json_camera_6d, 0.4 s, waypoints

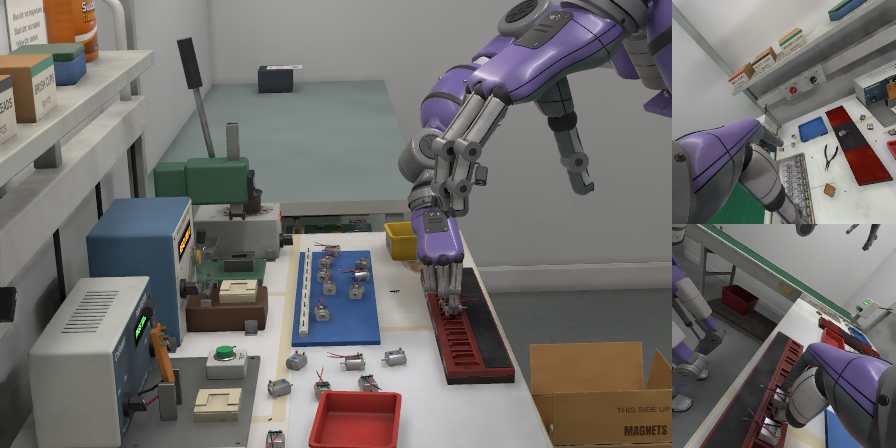R 166 114 1469, 10 96 28, -1 28 -96, 8, tips 16 31 124, 15 62 125, 7 45 63, -10 43 55. L 138 -28 790, 2 96 28, 95 -11 30, 96, tips 15 12 123, 21 -106 124, 4 -106 125, -13 -107 122. Base. Camera 570, -3 -96 -28
{"right": {"position": [0.166, 0.114, 1.469], "rotation": [0.995, -0.094, -0.034, -0.007, 0.278, -0.961], "gripper": 0.008, "thumb": [0.016, 0.031, 0.124], "index": [0.015, 0.062, 0.125], "middle": [0.007, 0.045, 0.063], "ring": [-0.010, 0.043, 0.055]}, "left": {"position": [0.138, -0.028, 0.790], "rotation": [-0.318, -0.262, 0.911, 0.948, -0.112, 0.299], "gripper": 0.096, "thumb": [0.015, 0.012, 0.123], "index": [0.021, -0.106, 0.124], "middle": [0.004, -0.106, 0.125], "ring": [-0.013, -0.107, 0.122]}, "base": [0.000, 0.000, 0.000]}

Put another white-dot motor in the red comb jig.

{"right": {"position": [0.163, 0.117, 1.470], "rotation": [0.995, -0.094, -0.035, -0.007, 0.278, -0.960], "gripper": 0.000, "thumb": [0.016, 0.043, 0.121], "index": [0.017, 0.051, 0.123], "middle": [0.007, 0.045, 0.063], "ring": [-0.010, 0.043, 0.055]}, "left": {"position": [0.138, -0.028, 0.790], "rotation": [-0.318, -0.262, 0.911, 0.948, -0.112, 0.299], "gripper": 0.096, "thumb": [0.015, 0.012, 0.123], "index": [0.021, -0.106, 0.124], "middle": [0.004, -0.106, 0.125], "ring": [-0.013, -0.107, 0.122]}, "base": [0.000, 0.000, 0.000]}
